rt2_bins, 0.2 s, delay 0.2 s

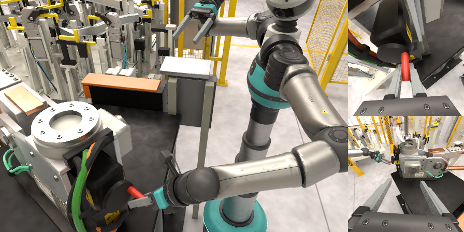R 323 34 475, 42 76 -50, 83 -54 -12, 80. L 375 509 226, 71 -15 -69, -49 -81 -32, 18. Camera 220 882 828, 13 -77 -63, -99 -17 1

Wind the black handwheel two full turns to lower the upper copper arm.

0 128 128 128 128 128 128 0 128 128 129 128 128 128 211
